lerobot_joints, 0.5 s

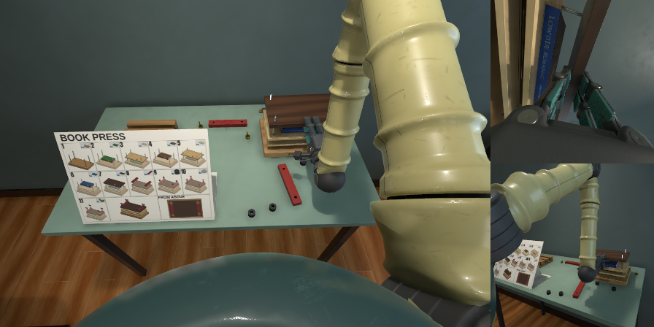R joints 118 14 -11 131 -7 105 -88, 671 -398 155, 98 -19 1, -1 0 100, 16. Torso joints 679. Head -14 52. Camera 124 -20 721, 60 -15 -79, -25 -97 0
{"j1.pos": 117.5, "j2.pos": 13.7, "j3.pos": -11.0, "j4.pos": 131.2, "j5.pos": -6.6, "j6.pos": 105.1, "j7.pos": -88.1, "grip.pos": 14, "t1.pos": 679.4, "pan.pos": -14.4, "tilt.pos": 51.7}

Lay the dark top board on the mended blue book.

{"j1.pos": 116.1, "j2.pos": 13.8, "j3.pos": -10.6, "j4.pos": 130.4, "j5.pos": -6.4, "j6.pos": 106.5, "j7.pos": -88.1, "grip.pos": 0, "t1.pos": 679.6, "pan.pos": -14.3, "tilt.pos": 51.7}
